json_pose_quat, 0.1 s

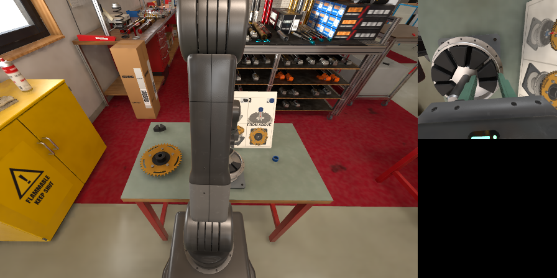R 422 -78 109, 0 0 -100, 100 0 0, 44. Base. Head 0 45. Camera -88 0 693, 71 0 -71, 0 -100 0
{"arm": {"position": [0.422, -0.078, 0.109], "rotation": [0.002, 0.707, 0.707, 0.000], "gripper": 0.044}, "base": [0.000, 0.000, 0.000], "head": [0.002, 0.786]}

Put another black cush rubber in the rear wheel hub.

{"arm": {"position": [0.422, -0.078, 0.112]}}
